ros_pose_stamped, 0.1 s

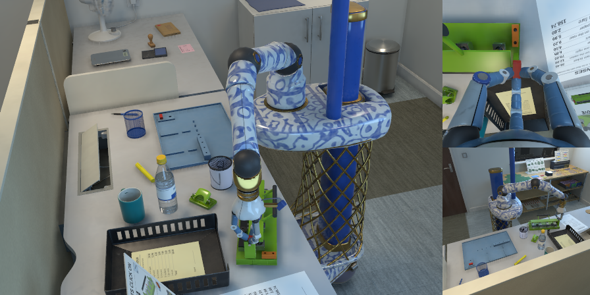R 342 517 110, 0 -1 -100, 74 68 0, 8, tips 0 -12 146, 11 8 145, -9 5 145. Base. Camera 595 1566 1106, -15 -83 -54, -97 22 -6
pose: {position: {x: 0.3419, y: 0.5167, z: 0.1101}, orientation: {x: 0.402, y: 0.916, z: -0.002, w: 0.003}}
gripper: {position: 0.0078}
thumb: {thumb_x: 0.0000, thumb_y: -0.0122, thumb_z: 0.1455}
index: {index_x: 0.0113, index_y: 0.0075, index_z: 0.1453}
middle: {middle_x: -0.0085, middle_y: 0.0050, middle_z: 0.1446}
base: {forward: 0.0000, left: 0.0000, turn_left: 0.000}

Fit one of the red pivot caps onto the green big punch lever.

pose: {position: {x: 0.3419, y: 0.5167, z: 0.1078}, orientation: {x: 0.402, y: 0.916, z: -0.005, w: 0.004}}
gripper: {position: 0.0329}
thumb: {thumb_x: 0.0010, thumb_y: 0.0186, thumb_z: 0.1237}
index: {index_x: -0.0224, index_y: -0.0186, index_z: 0.1107}
middle: {middle_x: 0.0225, middle_y: -0.0129, middle_z: 0.1166}
